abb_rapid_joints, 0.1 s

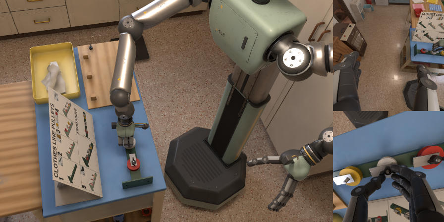R joints 71 13 -100 66 -69 -11 83, 557 -73 69, 0 0 -100, 51 86 0, 12, tips 0 -16 145, 23 14 146, 0 14 146, -23 14 147. L joints 50 139 -61 138 -18 14 -172, 393 475 467, 72 -15 -68, -27 -96 -7, 126, tips 0 76 145, 23 -74 147, 0 -74 147, -23 -74 147. Torso joints 942. Base. Camera 912 602 1431, -36 -43 -83, -82 56 7
T_ROB_R: MoveAbsJ [71.4,13.2,-100.1,66.1,-69.3,-11.0,83.4], vmax, fine, tool0;
T_ROB_R: g_MoveTo 12.2;
T_ROB_R: Set_thumb [0.0,-15.8,145.1];
T_ROB_R: Set_index [23.0,13.8,146.4];
T_ROB_R: Set_middle [0.0,14.1,146.4];
T_ROB_R: Set_ring [-23.0,14.3,146.6];
T_ROB_L: MoveAbsJ [49.6,138.9,-60.9,137.7,-18.4,13.6,-172.5], vmax, fine, tool0;
T_ROB_L: g_MoveTo 126.1;
T_ROB_L: Set_thumb [0.0,75.8,144.9];
T_ROB_L: Set_index [23.0,-74.1,146.5];
T_ROB_L: Set_middle [0.0,-74.1,146.5];
T_ROB_L: Set_ring [-23.0,-74.1,146.5];
Set_torso [942.2];
Set_base [0.0,0.0,0.0];

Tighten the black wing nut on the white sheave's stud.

T_ROB_R: MoveAbsJ [71.4,13.2,-100.1,65.9,-69.4,-11.0,83.5], vmax, fine, tool0;
T_ROB_R: g_MoveTo 14.3;
T_ROB_R: Set_thumb [0.0,-17.8,145.3];
T_ROB_R: Set_index [23.0,15.7,147.0];
T_ROB_R: Set_middle [0.0,15.0,146.4];
T_ROB_R: Set_ring [-23.0,14.3,146.8];
T_ROB_L: MoveAbsJ [49.5,138.8,-60.9,137.7,-18.4,13.6,-172.5], vmax, fine, tool0;
Set_base [-0.1,0.0,0.0];
